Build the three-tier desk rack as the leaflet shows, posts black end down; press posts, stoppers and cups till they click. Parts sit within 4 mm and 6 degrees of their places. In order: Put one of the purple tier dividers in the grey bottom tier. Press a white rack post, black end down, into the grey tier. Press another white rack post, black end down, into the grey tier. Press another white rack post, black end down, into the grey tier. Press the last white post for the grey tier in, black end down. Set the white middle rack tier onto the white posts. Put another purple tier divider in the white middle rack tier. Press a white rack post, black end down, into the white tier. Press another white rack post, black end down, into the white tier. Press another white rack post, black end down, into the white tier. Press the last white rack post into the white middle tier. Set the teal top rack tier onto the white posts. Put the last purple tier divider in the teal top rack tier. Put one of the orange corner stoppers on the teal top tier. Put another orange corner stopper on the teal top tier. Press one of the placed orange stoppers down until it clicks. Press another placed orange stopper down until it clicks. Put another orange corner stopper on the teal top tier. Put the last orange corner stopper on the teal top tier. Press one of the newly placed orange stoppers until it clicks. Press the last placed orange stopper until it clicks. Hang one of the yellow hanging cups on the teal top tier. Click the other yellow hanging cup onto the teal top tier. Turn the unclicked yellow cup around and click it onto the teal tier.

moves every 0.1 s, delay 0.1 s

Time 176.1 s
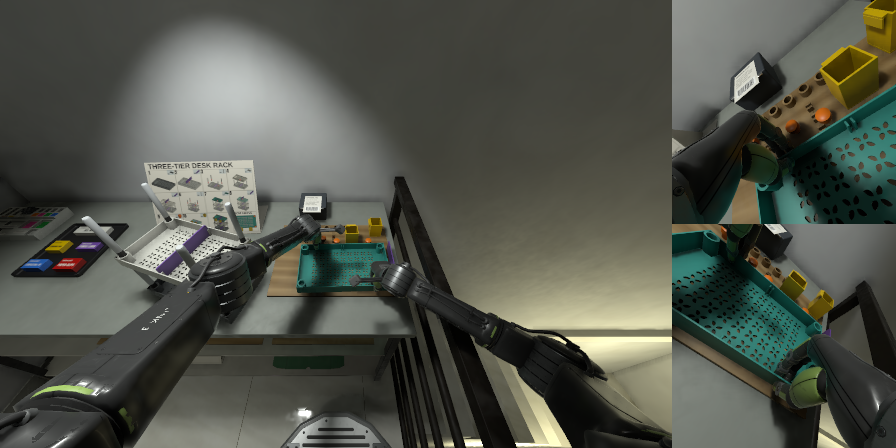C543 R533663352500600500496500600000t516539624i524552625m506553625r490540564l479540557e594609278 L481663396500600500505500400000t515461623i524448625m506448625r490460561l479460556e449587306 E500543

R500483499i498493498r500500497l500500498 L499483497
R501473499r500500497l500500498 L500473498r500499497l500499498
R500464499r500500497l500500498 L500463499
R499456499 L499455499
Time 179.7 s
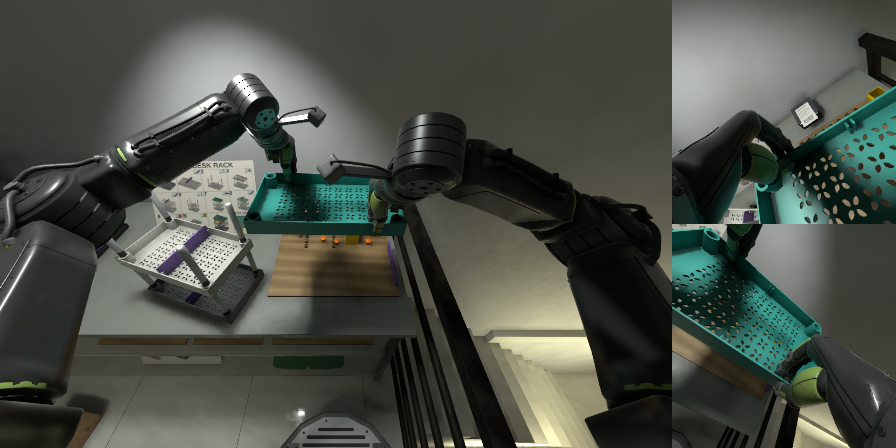C543 R520575332500600499499501600000t516539624i524552625m507552625r490543556l478542551e590557306 L470575378500600500502500400000t514461624i524448625m506448625r490457556l478458551e412548306 E500543

B498522494
B498528492
B497533489
B496538487
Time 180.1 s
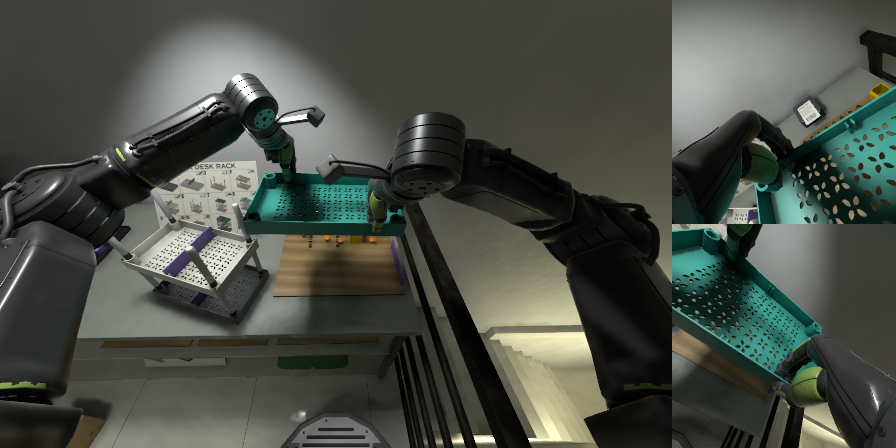C543 R520575332500600499499501600000t516539624i524552625m507552625r490543556l478542551e589557306 L470575378501600500502500400000t514461624i524448625m506448625r490457556l478458551e411548306 E500543

B496544486
B496548485
B496552484
B495556483
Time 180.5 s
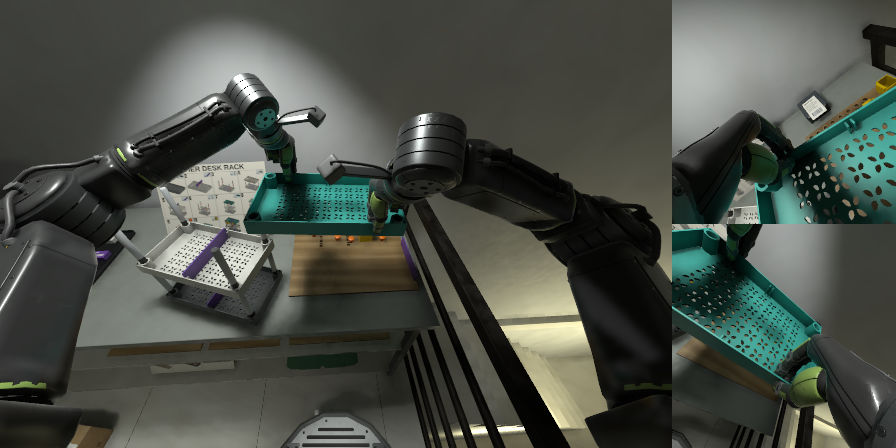C543 R520575332500600499499501600000t516539624i524552625m507552625r490543556l478542551e588557306 L470575378500600500502500400000t514461624i524448625m506448625r490457556l478458551e410548306 E500543

B495559481
B495562480
B495564480
B494565480
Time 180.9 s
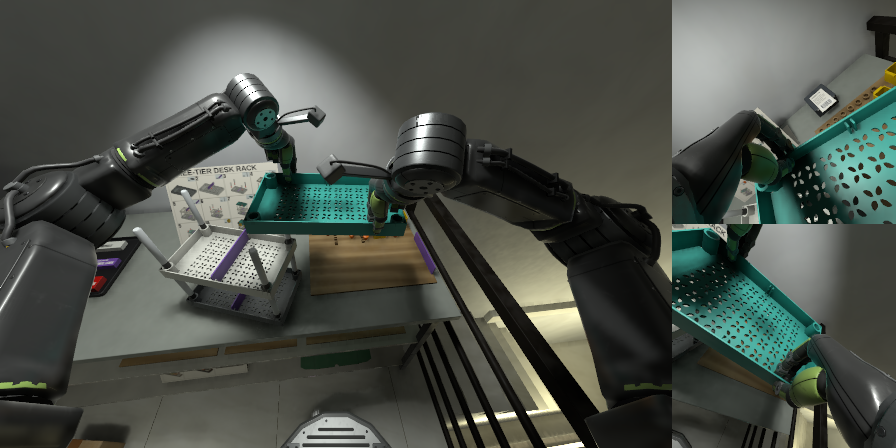C543 R520575332500600499499501600000t516539624i524552625m507552625r490543556l478542551e589557306 L470575378501600500502500400000t514461624i524448625m506448625r490457556l478458551e410548306 E500543

B494565480
B495565480
B495565479
B495564479
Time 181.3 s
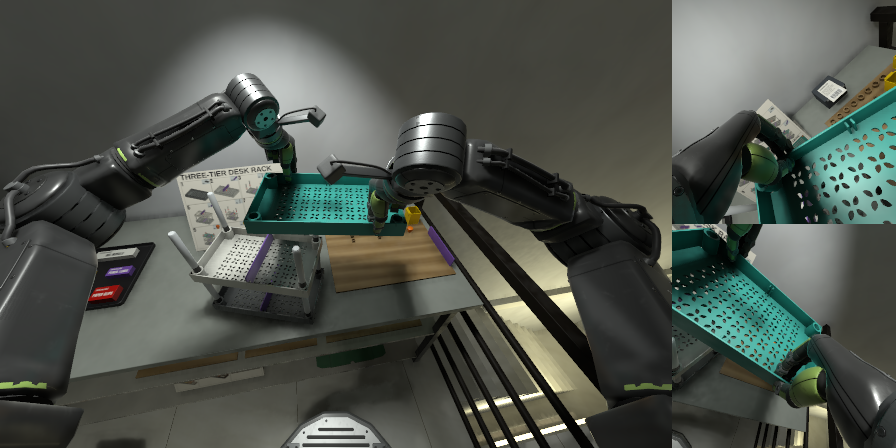C543 R521575333500600499499501600000t516539624i524552625m507552625r490543556l478542551e589557306 L470575378501600500502500400000t514461624i524448625m506448625r490457556l478458551e410548307 E500543

B495562480
B495559482
B495556483
B495553483
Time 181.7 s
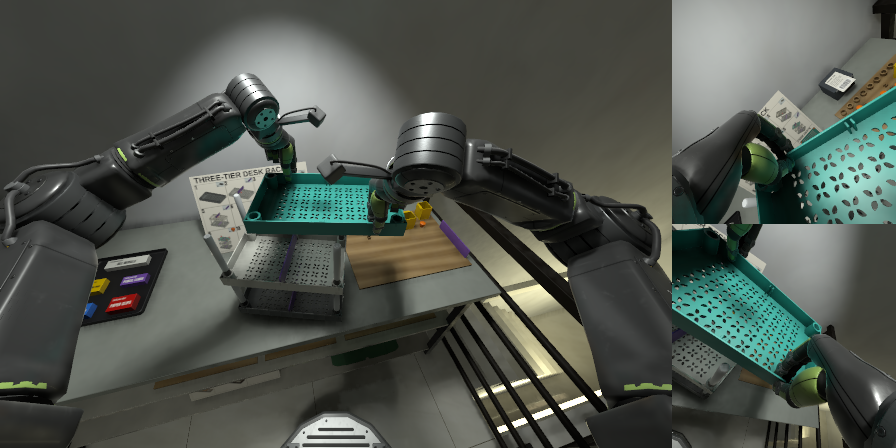C543 R521575332500600499499501600000t516539624i524552625m507552625r490543556l478542551e590557306 L470575378501600500502500400000t514461624i524448625m506448625r490457556l478458551e411548306 E500543

B496549484
B496545486
B497540488
B497534489
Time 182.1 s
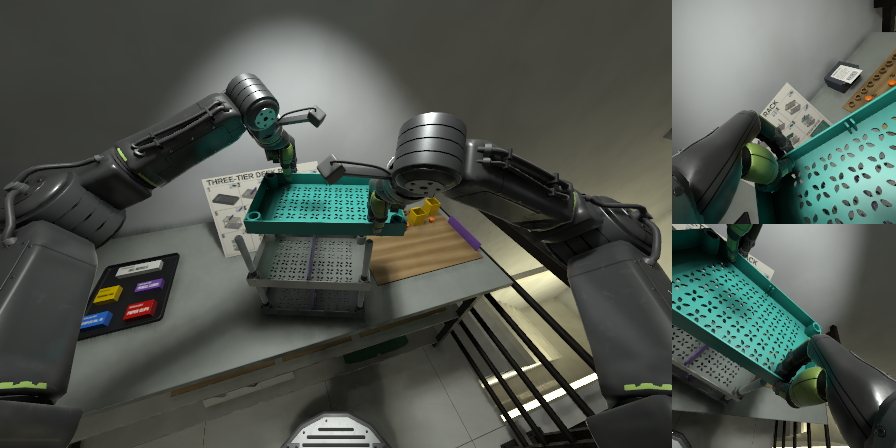C543 R521575332500600499499501600000t516539624i524552625m507552625r490543556l478542551e591557306 L470575378501600500502500400000t514461624i524448625m506448625r490457556l478458551e412548306 E500543

B497528491
B498522493
B499516495
B499510497
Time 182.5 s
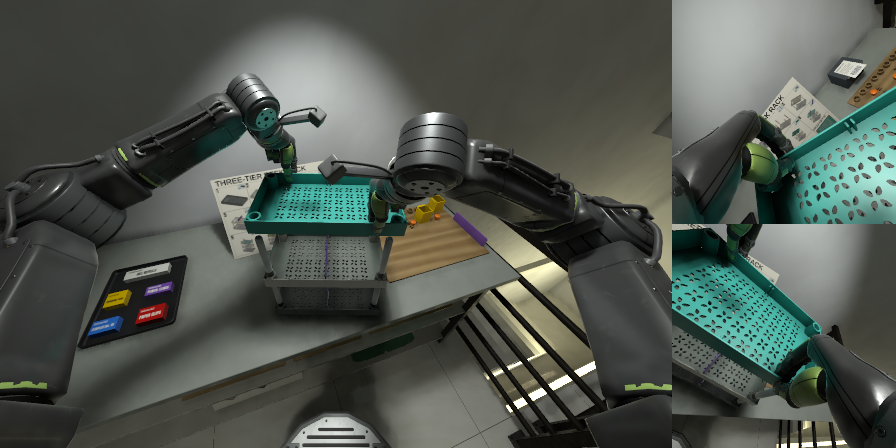C543 R521575332500600499499501600000t516539624i524552625m507552625r490543556l478542551e592557307 L471575378501600500502500400000t514461624i524448625m506448625r490457556l478458551e414548306 E500543

hold
hold
hold
hold
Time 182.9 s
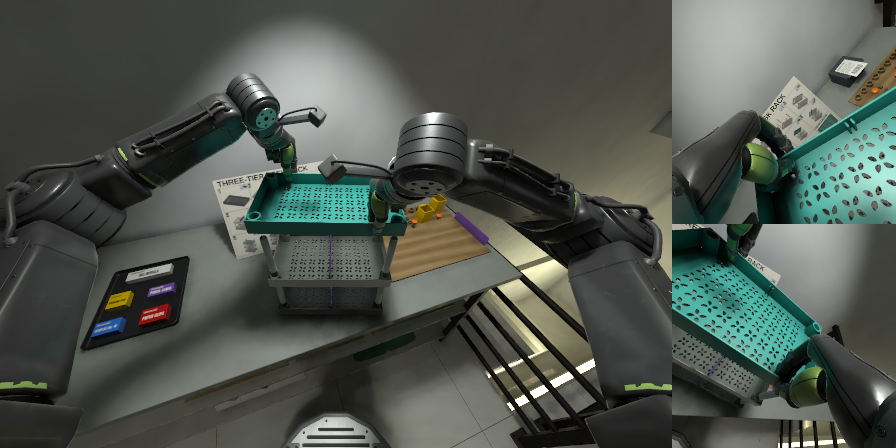C543 R521575332500600499499501600000t516539624i524552625m507552625r490543556l478542551e592557307 L471575378501600500502500400000t514461624i524448625m506448625r490457556l478458551e413548306 E500543

hold
hold
R499501499 L499501499
R500503499e503496498 L500503499500500499500
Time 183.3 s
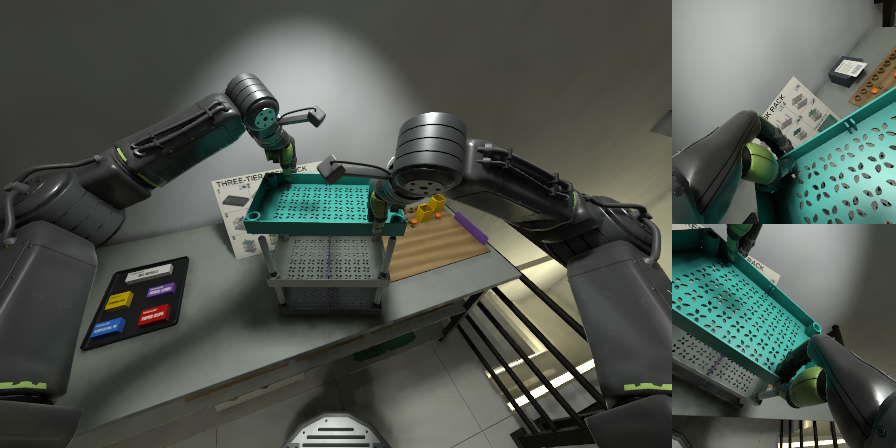C543 R521575332500600499499501600000t516539624i524552625m507552625r490543556l478542551e592557307 L470575378501600500502500400000t514461624i524448625m506448625r490457556l478458551e413548306 E500543

R501505499500500499500e504493498 L501505499
R501505499e504493498 L501506499501500499500
R500505499500499499500e502496499 L500507499
R500502500501500499500e502495499 L499502500
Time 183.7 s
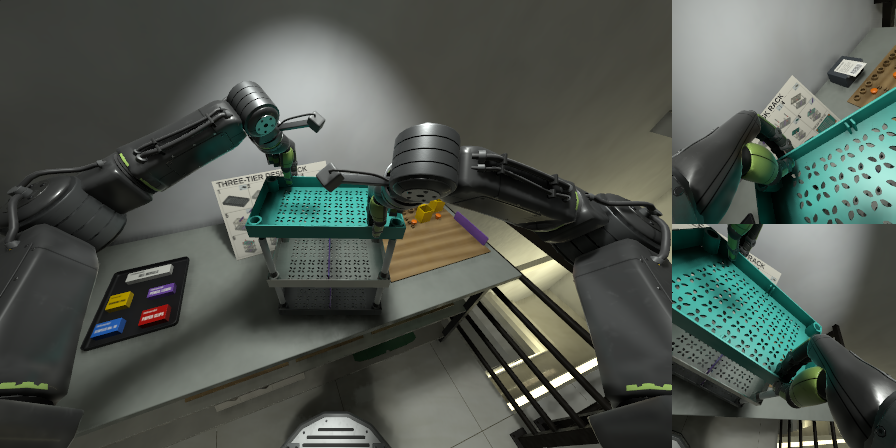C543 R521578332501600499499501600000t516539624i524552625m507552625r490543556l478542551e593554306 L470578378502600500502500400000t514461624i524448625m506448625r490457556l478458551e412550305 E500543

L500501499
L500500499
hold
hold
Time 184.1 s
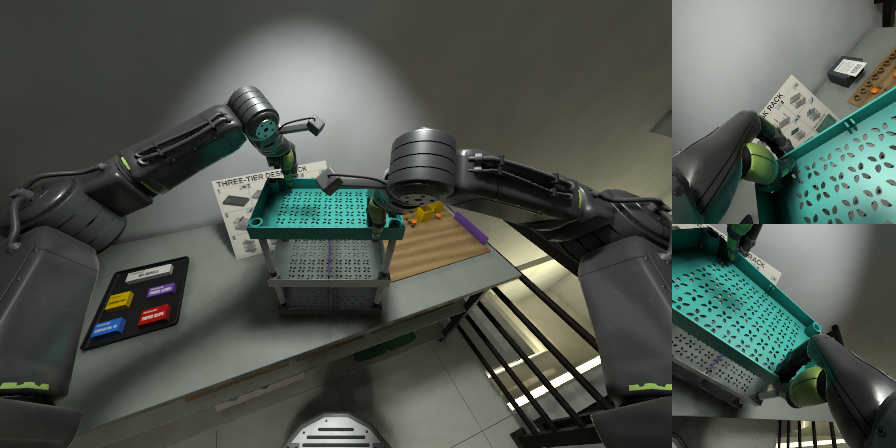C543 R521579333502600500499500600000t516539624i524552625m507552625r490543556l478542551e594553306 L470579378502600500502500400000t514461624i524448625m506448625r490457556l478458551e412550305 E500543

R500500499e502497499 L500500498
R500502499e504494498 L501502498500500499500
R501504499e502495498 L501505498
R500506499e503497498 L501508498
